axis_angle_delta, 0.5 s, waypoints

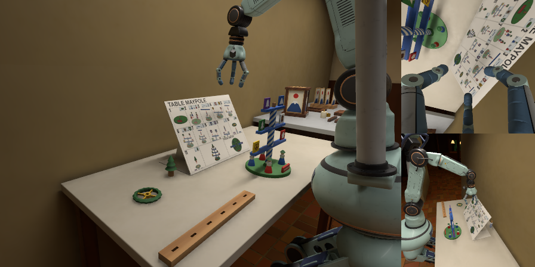R 443 -26 338, 10 0 -99, 99 1 10, 73, tips 0 -50 147, 37 21 147, -35 20 147. Base. Camera -170 825 393, 65 -71 -26, -73 -68 2

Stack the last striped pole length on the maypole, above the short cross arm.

position: 12.2 -2.7 -1.5; rotation: -0.01 0.98 0.19 2.3; gripper: 4.2; thumb: 0.0 2.2 0.0; index: -1.3 -0.8 0.0; middle: 1.1 -0.6 0.0
base: 0.0 0.0 0.0
